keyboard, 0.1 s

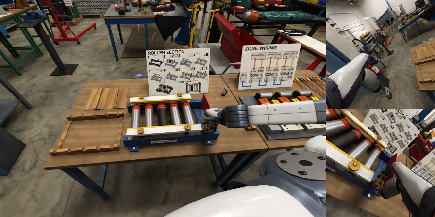R 210 533 391, 0 100 0, -9 0 100, 21, tips 16 28 124, 24 65 125, 6 64 125, -10 43 56, -22 42 50. L -530 169 88, -19 91 38, 41 42 -81, 96, tips 15 12 123, 21 -106 124, 4 -106 125, -13 -107 122, -28 -104 102. Base. Camera 653, 0 72 69, 100 0 0

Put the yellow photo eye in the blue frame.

R> z2
